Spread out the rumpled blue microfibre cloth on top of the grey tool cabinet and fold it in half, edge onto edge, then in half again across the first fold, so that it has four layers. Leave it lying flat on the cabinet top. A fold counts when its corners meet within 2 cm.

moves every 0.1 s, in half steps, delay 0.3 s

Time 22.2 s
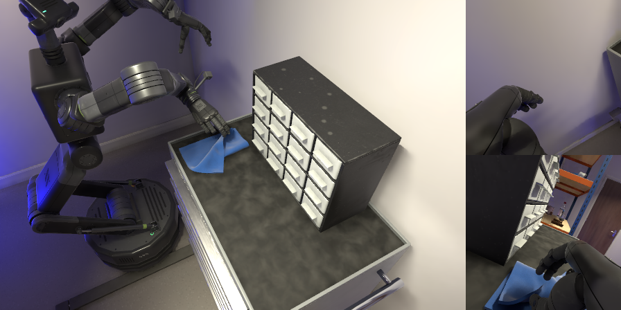C547 R483685450549584477539455420028t515525624i524569626m506568625r490540566l478539559e437613419 L457647528500600500410500456096t515512623i521394624m504394625r487393622l472396602e385620576

R493478469500484511500
R491490465501478519500
R492496460502472523500
R488496457502470523500
R489498453500468523500
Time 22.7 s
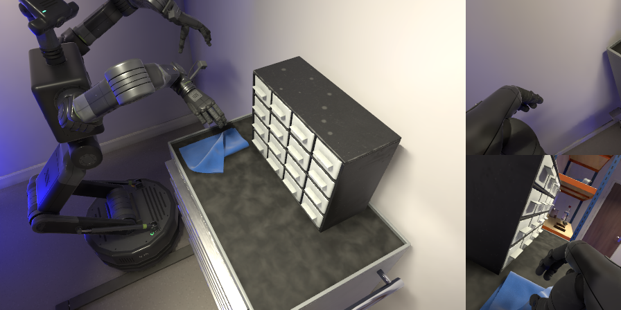C547 R481675448546586480548457424028t515525624i524568625m506568625r490540566l478539559e431608413 L457647528500600500410500456096t515512623i521394624m504394625r487393622l472396602e385620576

R489500453500468523500
R489500453500470523500
R489500453500470523500
R489498453500468523500
R489500453499470522500
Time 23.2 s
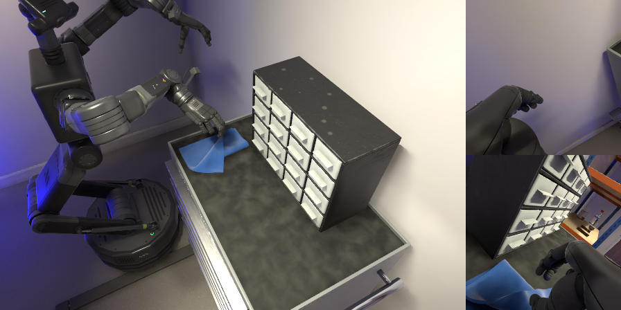C547 R478676437531595492574471440028t515525624i524568625m506568625r490540566l478539559e419616388 L457647528500600500410500456096t515512623i521394624m504394625r487393622l472396602e385620576

R490500455499470522500
R492502460499470522500e506692483
R494502468499474520500e519662510
R493504470497482516500e506600511
R492500479499488509500e498548507
